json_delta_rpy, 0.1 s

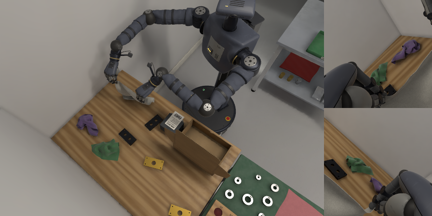R 714 -219 230, 14 21 -97, 79 56 24, 0, tips 11 53 122, 21 49 125, 1 51 126, -12 47 122, -27 49 110. L 637 -31 228, 25 -4 -97, -97 -1 -25, 0, tips 16 -49 124, 22 -55 127, 5 -43 123, -13 -47 122, -27 -49 109. Base. Camera 817 621 1386, -20 -40 -89, -85 52 -5

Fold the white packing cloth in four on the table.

{"right": {"position": {"x": 6.2, "y": 2.9, "z": -5.8}, "rotation": {"roll": -0.3, "pitch": 0.5, "yaw": 0.1}}, "left": {"position": {"x": 6.3, "y": 2.7, "z": -5.9}, "rotation": {"roll": -0.3, "pitch": 0.6, "yaw": 0.0}}}
